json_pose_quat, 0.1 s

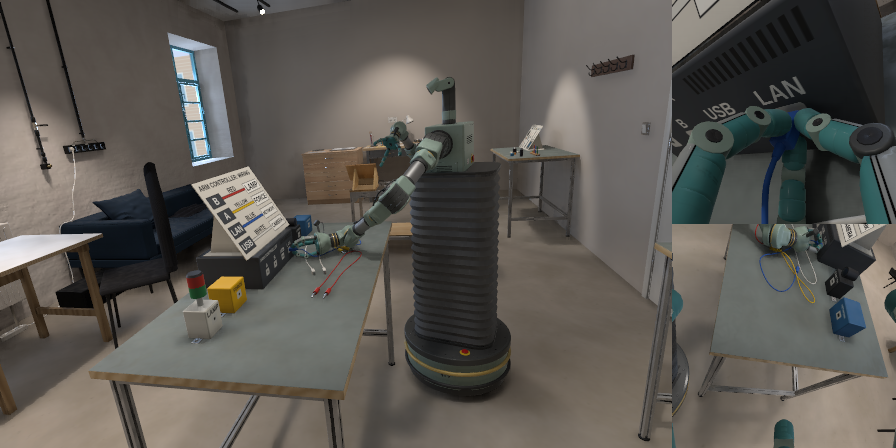R 379 -82 340, 3 87 -49, 100 -3 1, 142, tips 0 -82 147, 71 41 147, -71 41 147. L 513 660 47, 76 65 -7, 65 -76 -3, 10, tips 0 17 149, 10 3 144, -12 2 145. Base. Camera -363 1866 546, 47 -84 -27, -88 -46 -9
{"right": {"position": [0.379, -0.082, 0.340], "rotation": [0.347, -0.620, -0.602, -0.365], "gripper": 0.142, "thumb": [0.000, -0.082, 0.147], "index": [0.071, 0.041, 0.147], "middle": [-0.071, 0.041, 0.147]}, "left": {"position": [0.513, 0.660, 0.047], "rotation": [0.248, -0.688, -0.244, -0.636], "gripper": 0.010, "thumb": [0.000, 0.017, 0.149], "index": [0.010, 0.003, 0.144], "middle": [-0.012, 0.002, 0.145]}, "base": [0.000, 0.000, 0.000]}

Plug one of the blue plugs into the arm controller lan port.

{"right": {"position": [0.380, -0.082, 0.340], "rotation": [0.347, -0.619, -0.602, -0.366]}, "left": {"position": [0.513, 0.660, 0.048], "rotation": [0.249, -0.687, -0.244, -0.637], "gripper": 0.019, "thumb": [0.000, 0.013, 0.147], "index": [-0.014, 0.008, 0.129], "middle": [0.013, 0.007, 0.130]}}
